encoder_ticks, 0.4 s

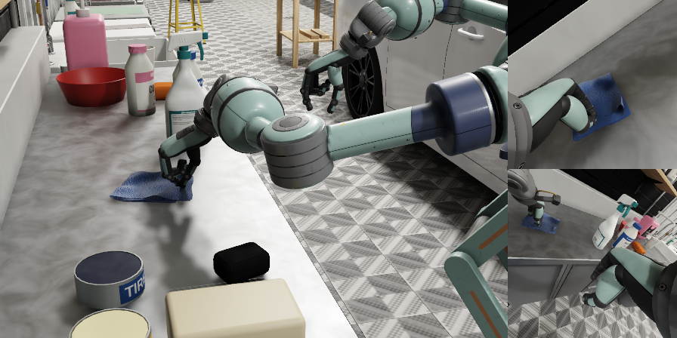R joints 99 35 -93 117 -119 75 -99, 528 -45 1025, 0 9 -100, 99 15 1, 19, tips 15 23 124, 15 71 125, 7 43 74, -10 40 66. L joints 73 38 -75 84 39 -83 86, 687 261 915, 7 -6 -100, -78 -63 -1, 0, tips 12 -43 121, 17 -51 121, 7 -44 69, -10 -40 61. Torso joints 393. Camera -75 1180 1419, 50 -78 -37, -85 -53 -1
3171,2445,989,3381,689,2897,920,19,15,23,124,15,71,125,7,43,74,-10,40,66,2878,2478,1197,3001,2487,1103,3024,0,12,-43,121,17,-51,121,7,-44,69,-10,-40,61,393

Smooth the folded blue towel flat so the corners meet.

3171,2445,988,3380,689,2897,919,19,15,22,124,14,71,125,6,43,73,-10,40,66,2883,2479,1200,3002,2491,1097,3020,8,15,-32,125,15,-67,126,7,-44,72,-10,-40,67,393
